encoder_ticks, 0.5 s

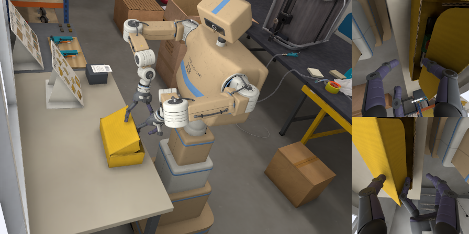R joints 87 11 -99 110 -65 -15 9, 323 -21 951, 10 30 -95, -99 6 -9, 106, tips 0 -64 148, 0 58 149. L joints 85 7 -113 117 -56 -35 12, 301 23 905, 26 -31 -92, 97 5 25, 52, tips 0 34 146, 0 -34 147. Torso joints 584. Base. Camera 772 1043 1942, -41 -67 -62, -91 36 21
3033,2173,920,3301,1308,1873,2145,106,0,-64,148,0,58,149,3010,2124,762,3375,1409,1646,2189,52,0,34,146,0,-34,147,584,0,0,2048

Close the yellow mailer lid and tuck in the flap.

2998,2170,896,3303,1328,1817,2138,82,0,-55,147,0,52,148,2970,2129,744,3347,1447,1631,2135,55,0,37,146,0,-35,146,584,0,0,2048
